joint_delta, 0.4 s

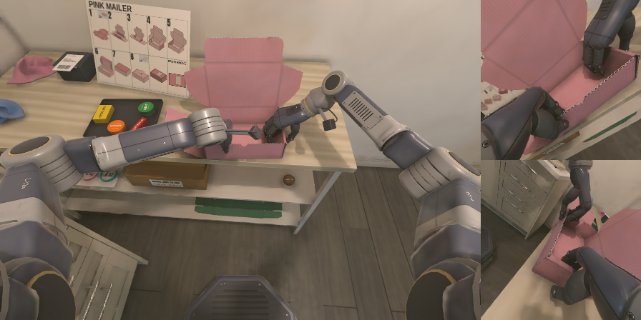R joints 31 67 -75 51 100 -74 -76, 578 -134 30, 1 4 -100, 5 100 4, 42, tips 15 25 125, 21 82 125, 4 83 125, -13 82 122, -28 77 109. L joints 27 69 -93 96 34 -75 70, 525 45 58, 0 0 -100, -100 7 0, 0, tips 16 -36 124, 21 -48 125, 4 -48 125, -12 -47 121, -27 -49 109. Torso joints 586. Base. Head 0 55. Camera 104 0 596, 57 0 -82, 0 -100 0

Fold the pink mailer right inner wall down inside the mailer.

R500500500497500499500494t500506500i500500500m500500500r500499500l501499500 L499497496495497504501500t503466484i497519491m502508496r501503499l500500500 B500500500
